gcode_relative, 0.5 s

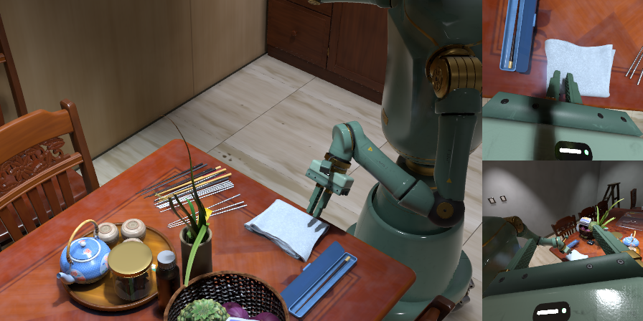R 418 -83 511, -6 100 -7, 99 7 11, 110. L 410 326 81, 41 37 -84, 65 -76 -1, 12. Camera 710 1598 1317, -7 -77 -64, -100 8 1

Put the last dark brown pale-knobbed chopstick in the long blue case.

T1 G91 G1 X0.0 Y-0.1 Z0.0
T2 G91 G1 X65.3 Y-95.9 Z-1.9 A0.0 B-0.6 C-4.4 S15.6
